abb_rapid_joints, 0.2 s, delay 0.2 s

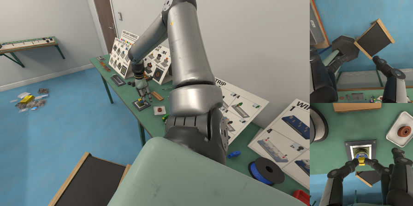R joints -32 134 -12 94 -37 33 -35, 455 -576 78, -2 1 -100, -90 43 3, 10, tips 0 -15 144, 23 79 145, 0 13 146, -23 80 144. L joints 138 30 -123 119 -66 33 -41, 455 148 213, 0 0 -100, 82 -57 0, 57, tips 0 38 145, 23 -102 130, 0 -36 146, -23 -99 133. Torso joints 656. Base. Head -63 43. Camera 93 -76 588, 33 -65 -69, -89 -46 0
T_ROB_R: MoveAbsJ [-32.3,133.7,-11.7,94.0,-36.6,33.4,-35.4], vmax, fine, tool0;
T_ROB_R: g_MoveTo 9.8;
T_ROB_R: Set_thumb [0.0,-14.6,144.3];
T_ROB_R: Set_index [23.0,79.4,144.7];
T_ROB_R: Set_middle [0.0,12.9,145.5];
T_ROB_R: Set_ring [-23.0,80.4,144.4];
T_ROB_L: MoveAbsJ [138.2,30.4,-122.6,118.8,-65.7,32.7,-41.2], vmax, fine, tool0;
T_ROB_L: g_MoveTo 56.5;
T_ROB_L: Set_thumb [0.0,38.1,144.5];
T_ROB_L: Set_index [23.0,-102.2,129.6];
T_ROB_L: Set_middle [0.0,-36.1,146.2];
T_ROB_L: Set_ring [-23.0,-98.7,132.6];
Set_torso [656.4];
Set_base [0.0,0.0,0.0];
Set_head [-62.7,43.3];

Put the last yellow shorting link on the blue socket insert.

T_ROB_R: MoveAbsJ [-32.5,133.5,-11.6,94.0,-36.6,33.2,-35.2], vmax, fine, tool0;
T_ROB_R: g_MoveTo 0.0;
T_ROB_R: Set_thumb [0.0,-6.0,141.2];
T_ROB_R: Set_index [23.0,79.6,144.6];
T_ROB_R: Set_middle [0.0,-0.1,140.1];
T_ROB_R: Set_ring [-23.0,80.0,144.6];
T_ROB_L: g_MoveTo 57.2;
T_ROB_L: Set_thumb [0.0,38.6,144.4];
T_ROB_L: Set_index [23.0,-102.2,129.7];
T_ROB_L: Set_middle [0.0,-36.5,146.3];
T_ROB_L: Set_ring [-23.0,-102.8,128.6];
Set_base [0.1,0.0,0.0];
